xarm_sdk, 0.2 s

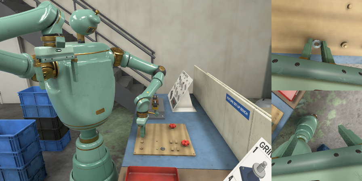R 328 -292 450, 0 0 -100, 0 -100 0, 110. L 303 186 13, 0 0 -100, 41 -91 0, 24. Base. Camera 925 -584 588, -63 73 -28, 76 64 -4
right.set_servo_cartesian([328.4, -291.7, 450.3, 180.0, -0.1, 0.0])
right.set_gripper_position(850)
left.set_servo_cartesian([303.2, 186.4, 13.3, -179.9, -0.1, 24.4])
left.set_gripper_position(185)
base.move(0.0, 0.0, 0.0)

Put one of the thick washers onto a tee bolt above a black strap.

right.set_servo_cartesian([328.4, -291.8, 450.4, 180.0, -0.2, 0.0])
left.set_servo_cartesian([302.9, 188.3, 38.5, -180.0, -0.1, 22.2])
left.set_gripper_position(0)
base.move(0.2, 0.0, 0.0)
